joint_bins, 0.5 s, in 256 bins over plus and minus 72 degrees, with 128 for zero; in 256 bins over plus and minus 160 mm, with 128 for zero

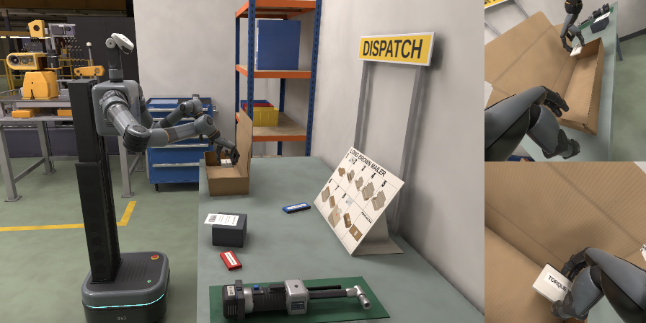R joints 34 65 -48 118 36 -66 59, 586 -205 989, 1 1 -100, 100 5 1, 51, tips 16 11 124, 26 78 125, 6 79 125, -13 42 56. L joints 9 28 -17 131 39 -88 -3, 485 137 998, 0 0 -100, -73 69 0, 57, tips 16 -10 124, 27 -84 125, 6 -84 125, -16 -84 121. Torso joints 727. Base. Camera 497 -1813 1522, 10 94 -31, 100 -10 1

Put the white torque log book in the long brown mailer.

133 119 124 123 123 124 130 97 128 128 128 128 128 128 128 128 128 128 129 128 128 128 128 128 128 128 128 153 128 128 128 128 128 128 128 128 128 128 128 128 128 128 128 128
